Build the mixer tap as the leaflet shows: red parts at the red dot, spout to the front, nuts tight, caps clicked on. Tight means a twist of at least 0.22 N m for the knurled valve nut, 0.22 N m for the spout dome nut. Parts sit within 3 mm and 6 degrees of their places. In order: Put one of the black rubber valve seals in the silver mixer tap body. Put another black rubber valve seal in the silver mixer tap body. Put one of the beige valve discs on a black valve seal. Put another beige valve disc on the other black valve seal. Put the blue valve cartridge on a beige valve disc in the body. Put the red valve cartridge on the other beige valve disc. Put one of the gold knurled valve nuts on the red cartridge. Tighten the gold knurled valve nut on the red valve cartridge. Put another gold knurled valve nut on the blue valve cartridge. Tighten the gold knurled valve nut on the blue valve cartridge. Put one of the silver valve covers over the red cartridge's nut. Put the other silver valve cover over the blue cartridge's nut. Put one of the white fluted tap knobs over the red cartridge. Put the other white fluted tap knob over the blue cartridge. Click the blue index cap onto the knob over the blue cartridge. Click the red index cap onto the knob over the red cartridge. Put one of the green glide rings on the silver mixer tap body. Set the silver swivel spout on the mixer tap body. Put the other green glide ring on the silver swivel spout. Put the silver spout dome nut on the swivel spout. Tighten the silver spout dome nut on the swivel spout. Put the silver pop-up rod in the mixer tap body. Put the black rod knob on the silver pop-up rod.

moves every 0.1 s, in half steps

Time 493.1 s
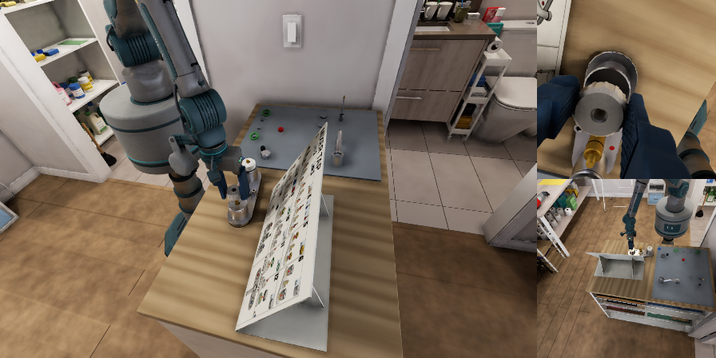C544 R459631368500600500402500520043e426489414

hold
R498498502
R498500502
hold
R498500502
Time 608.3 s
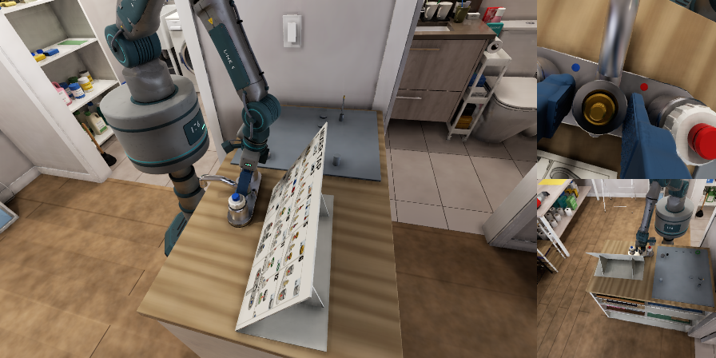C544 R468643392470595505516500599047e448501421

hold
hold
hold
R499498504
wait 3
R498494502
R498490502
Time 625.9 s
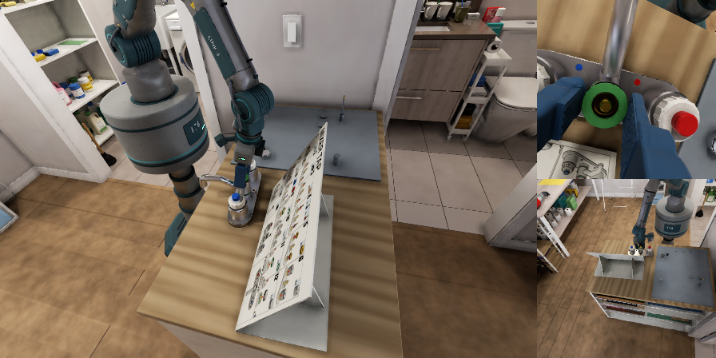C544 R468635391476596513518492598038e442495421

R498502502
R498502502
hold
R498500502
R498500502
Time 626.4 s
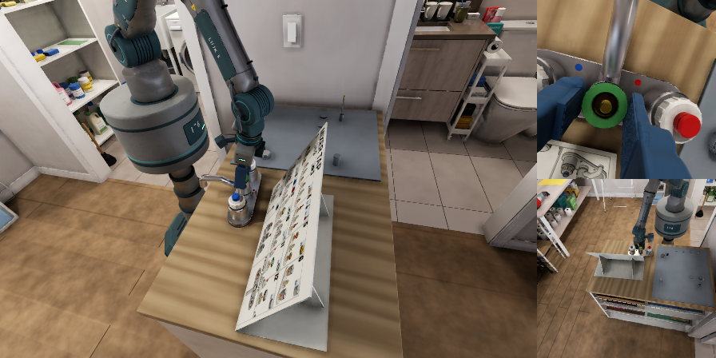C544 R468635391476596513518492598038e442496421

R498502502
R498498502
hold
R498494502
hold
hold
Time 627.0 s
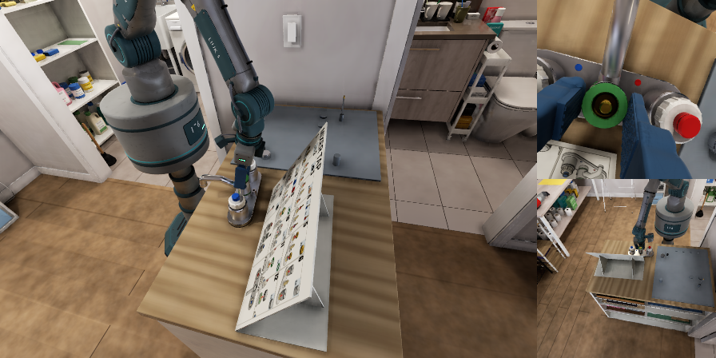C544 R468635391476596513518492598038e442496421

hold
R500498502
R500500502
hold
R498500502
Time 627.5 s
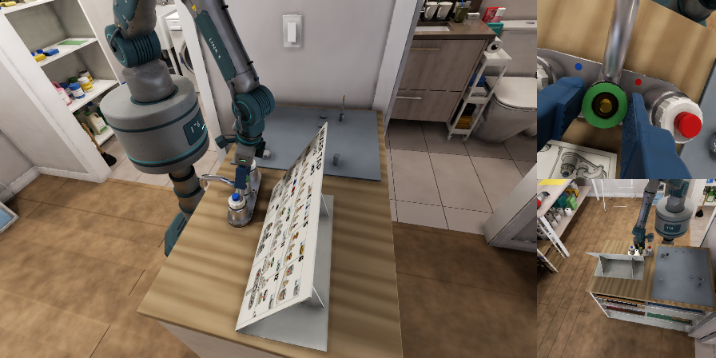C544 R468636391476596513518492598038e442496421

R498500502
hold
R498502502
hold
hold
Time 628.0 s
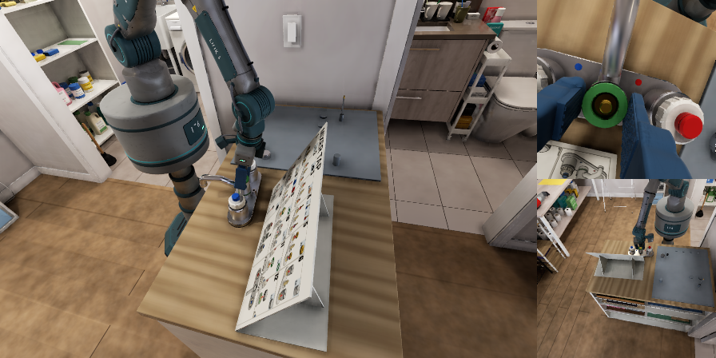C544 R468636391476596513518492598038e442496420

hold
hold
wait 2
R498498502500502500514
R499498504500502500508
R499498504500500500500
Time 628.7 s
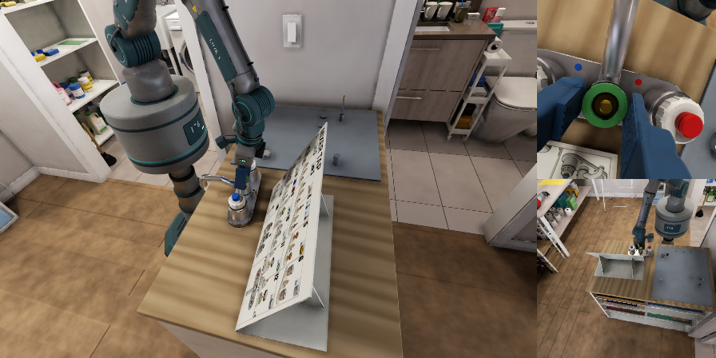C544 R468636391476596513519492598039e442496420

R499496506
hold
R499492504
R499490504
R499484504
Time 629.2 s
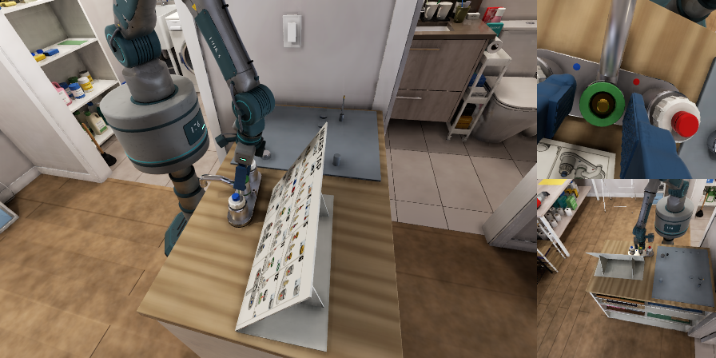C544 R468635392476596513519492598046e442495421

R499480504
R498478502
R498478502
R498480502
R498486502
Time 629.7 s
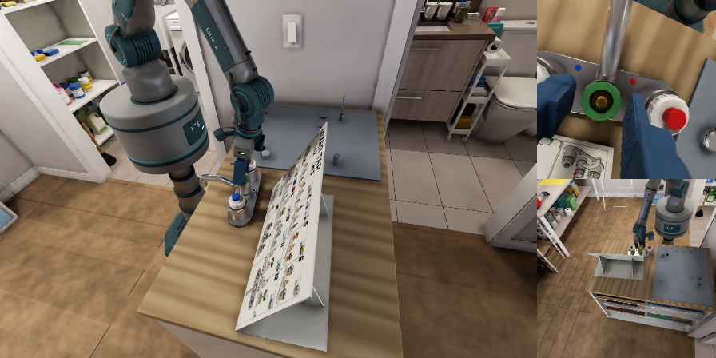C544 R468631392476596513519492598046e440492423

hold
hold
hold
R498496502500500500495
R501494504
R501492504
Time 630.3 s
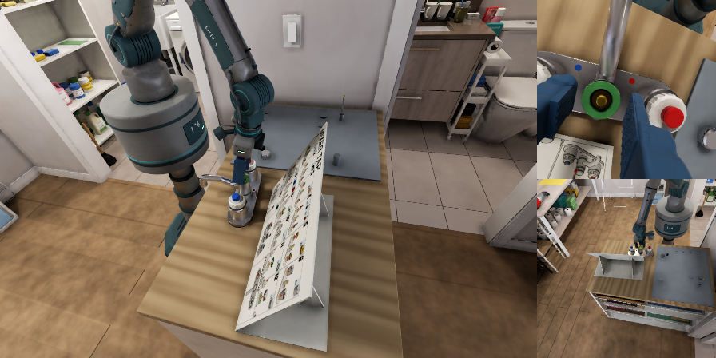C544 R468630392476596513519492598042e440492423

R501490504500500500506
R499486504
R499484506
R500484512500498500500
R502486516500494500500
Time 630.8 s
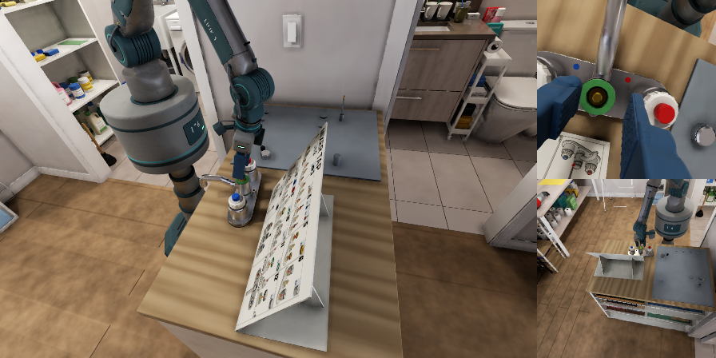C544 R468627393476596513518491598042e439490425

R504488520500482498500
R505490524498470496500
R504492526498464494500
R504494526498462494500
R506496526498464496500
